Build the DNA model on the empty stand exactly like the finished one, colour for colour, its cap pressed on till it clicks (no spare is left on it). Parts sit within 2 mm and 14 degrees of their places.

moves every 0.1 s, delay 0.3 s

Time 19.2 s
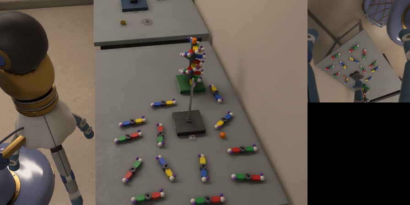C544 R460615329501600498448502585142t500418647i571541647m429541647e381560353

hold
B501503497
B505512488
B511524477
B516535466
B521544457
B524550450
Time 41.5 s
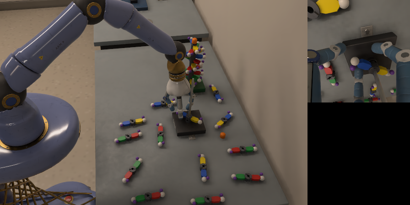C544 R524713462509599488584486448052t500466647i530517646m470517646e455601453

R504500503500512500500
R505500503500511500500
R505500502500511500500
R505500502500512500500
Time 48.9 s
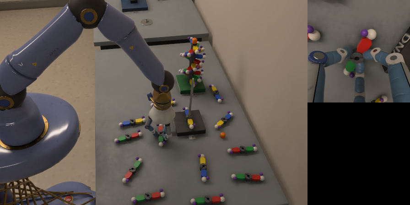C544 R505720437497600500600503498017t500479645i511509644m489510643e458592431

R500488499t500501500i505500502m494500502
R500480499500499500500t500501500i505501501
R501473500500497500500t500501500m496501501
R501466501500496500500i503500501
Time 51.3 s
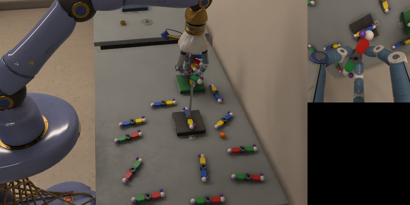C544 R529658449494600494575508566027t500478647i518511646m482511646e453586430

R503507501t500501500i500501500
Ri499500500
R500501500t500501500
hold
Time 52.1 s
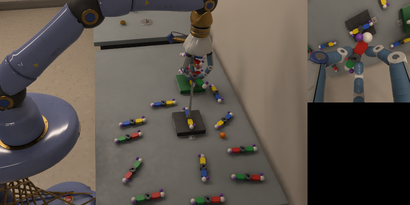C544 R532661451495600494574508567026t500479647i518511646m481511647e458591432

R499500503498500498500
R499500503497500498500
R499500502497501498500
R499500502496501497500
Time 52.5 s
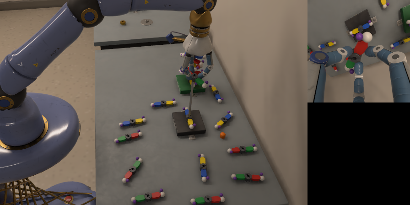C544 R532661452496600493574508567026t500479647i518511646m482511646e457591432

R499501501496500497500
R499501501496500497500
R499501501497501497500
R499501501497501498500
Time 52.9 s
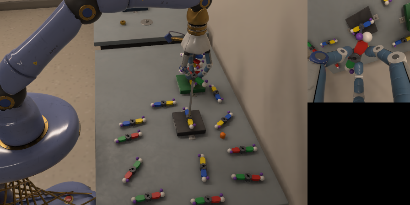C544 R532662453500599488575508566026t500479647i518511646m482511646e456590434

R499501501496500498500
R499502501496500498500
R499502501497500498500
R500502500498501498500
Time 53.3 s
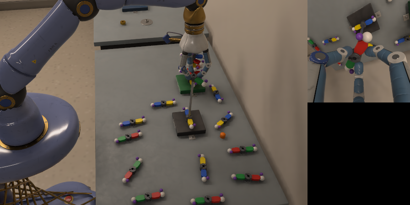C544 R532662453503599483576509565026t500479647i518511646m482511646e454589436

hold
R500500500500500500500
hold
hold
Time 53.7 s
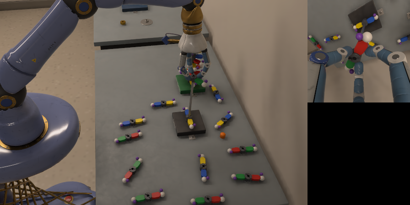C544 R532663453506598479577509564026t500479647i518511646m482511646e453588438

hold
R500500500499500501500
R500502501498501502500
R501503501498501502500
R501503500
R500504500499500501500
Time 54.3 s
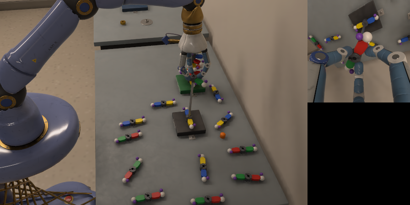C544 R532663453504598478576511564026t500479647i518511646m482511646e453589438

R500504500
R500504500
R500504499
R499504499
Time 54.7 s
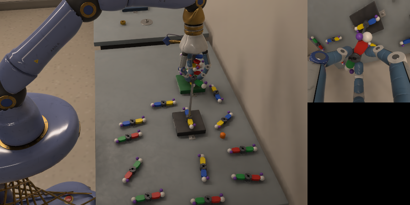C544 R532665453502597476577514563026t500479647i518511646m482511646e455591439

hold
R500500500
hold
hold
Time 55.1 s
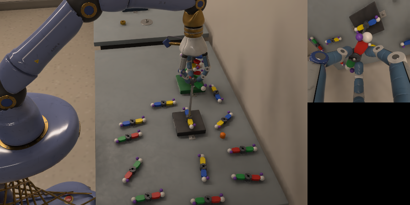C544 R532667453502597476577514563026t500479647i518511646m482511646e455592439

R500502500
R500506500
R500509500
R499511500
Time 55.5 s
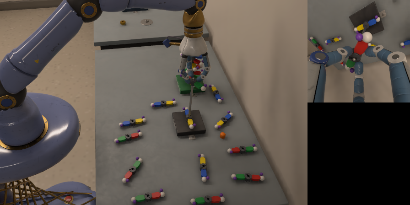C544 R532667453502597476577513563026t500479647i518511646m482511646e455592439

R499514500500501499500
R499515500
R499515500
R500516500
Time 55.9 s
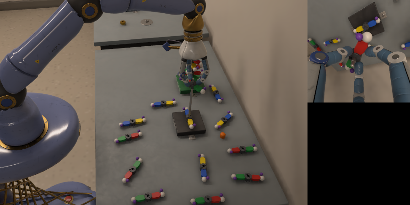C544 R532671453502597476577513563026t500479647i518511646m482511646e456592440

R500516499500500499500
R500516499
R500513499
R500512500
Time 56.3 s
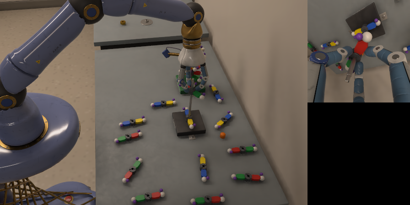C544 R532678453503597476577513562026t500479647i518511646m482511646e456593440

R500510500500500499500
R500507500
hold
hold
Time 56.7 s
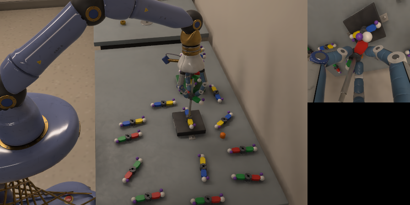C544 R532684453504597476577512562026t500479647i518511646m482511646e457595441

hold
hold
R500500500
hold
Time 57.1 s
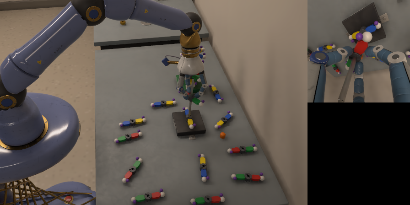C544 R532685453504597476577512562026t500479647i518511646m482511646e457595441

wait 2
Rm500499500
Rt500499500m499500500
Rt500498500i501501500m499501500
Rt500497500i502501500m498501500
Rt500495500i505503500m495503500
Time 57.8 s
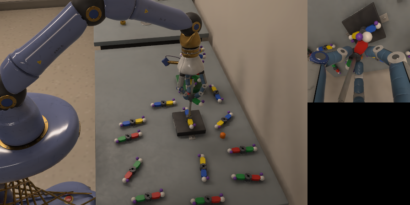C544 R532685453504597476577512562026t500479647i518511646m482511646e457595441

Rt500490500i510505500m491505500
Rt500490499i510505500m491505500
hold
Rt500497500
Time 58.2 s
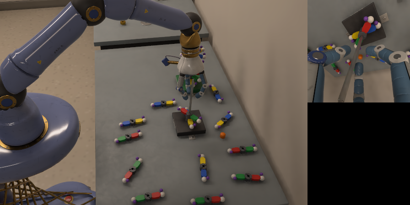C544 R532685453504597476577512562034t500474647i521512646m478513646e457595441

hold
hold
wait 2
R496497497501499501500
R491495493502497501500
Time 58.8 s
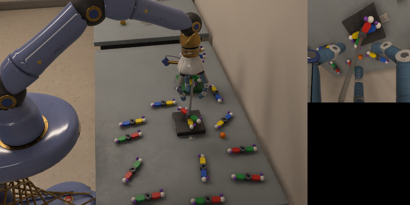C544 R532685453504597476577512562052t500465647i529517646m471517646e457595441

R486492487503494502500
R483490483504492503500
R480490477505490504500
R478491471506488504500
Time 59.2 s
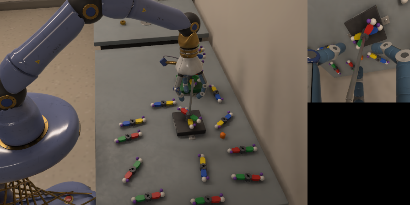C544 R529684451504597478575511565052t500465647i529517646m471517646e456593440

R482493468506485504500
R489496467505483504500
R498503465504483504500
R506509464504483503500
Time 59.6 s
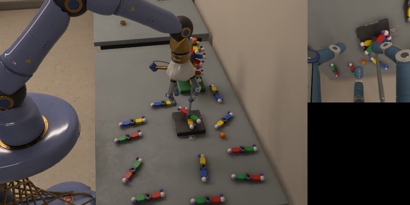C544 R521680440503599486563509577052t500465647i529517646m471517646e450583430

R510515461504484503500
R513518460503485502500
R516520461502486501500
R517521462502486501500
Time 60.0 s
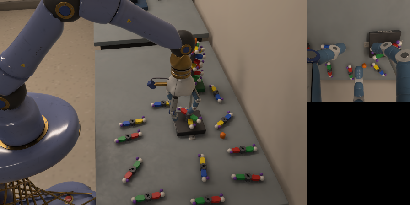C544 R521682428501600492543506590052t500465647i529517646m471517646e449580419

R517521461502487500500
R516522459501489500500
R515520459500490500500
R514518460500490499500
